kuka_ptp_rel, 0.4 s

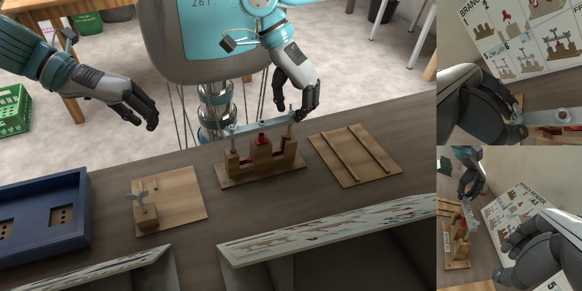R joints 97 78 -103 118 122 -33 -29, 420 -215 208, -1 37 -93, 62 73 29, 24, tips 15 28 124, 21 67 125, 4 66 125. L joints 94 17 -100 116 58 -107 132, 424 74 159, 0 0 -100, -82 -57 0, 22, tips 15 -23 124, 21 -64 126, 4 -56 126. Torso joints 358. Base. Camera 856 -161 565, -68 12 -72, 24 97 -6

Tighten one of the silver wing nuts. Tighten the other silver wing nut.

R: PTP_REL {A1 -0.01, A2 -0.12, A3 -0.01, A4 -0.11, A5 0.00, A6 0.00, A7 0.03}
R: GRIP(24.0)
L: PTP_REL {A1 -0.02, A2 0.05, A3 -0.01, A4 -0.08, A5 -0.04, A6 0.09, A7 -0.10}
L: GRIP(0.0)
L: SET_thumb({thumb_x 4.2, thumb_y -34.0, thumb_z -15.0})
L: SET_index({index_x -1.5, index_y 22.6, index_z -9.9})
L: SET_middle({middle_x 0.9, middle_y 11.7, middle_z -6.1})
